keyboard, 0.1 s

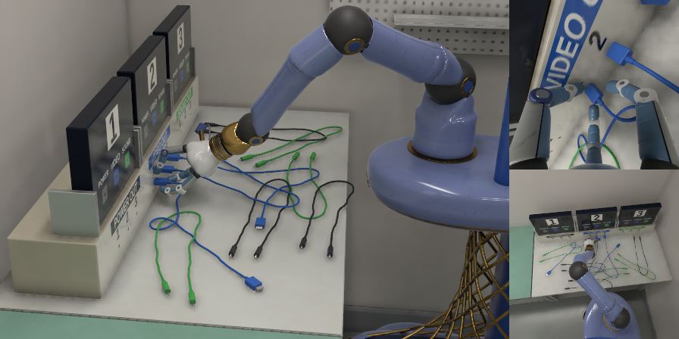R -203 798 1656, -82 56 14, 55 83 -9, 39, tips 0 -25 145, 25 14 147, -25 14 146. Base. Camera 1645, 0 42 91, 100 -1 0

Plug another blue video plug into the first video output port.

> d4 r5 x4 thumb 0 2 -1 index -2 -1 -2 middle 1 -1 -2
